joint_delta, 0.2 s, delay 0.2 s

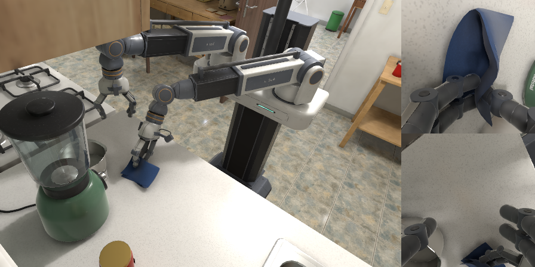R joints 7 99 156 0 -99 -158, 618 -240 127, 1 0 -100, -87 49 -1, 69, tips 0 -43 146, 12 42 146, -12 42 147. L joints -31 84 134 -26 -60 -130, 660 -87 25, 56 10 -83, 81 16 56, 0, tips 0 20 143, 12 5 145, -12 7 143. Torso joints 682. Camera 1057 372 688, -65 -39 -65, -60 79 12

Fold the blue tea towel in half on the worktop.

R500500500500500500499t500500500i500499500m500500500 L498509496506488493531t500506502i500472502m500470504
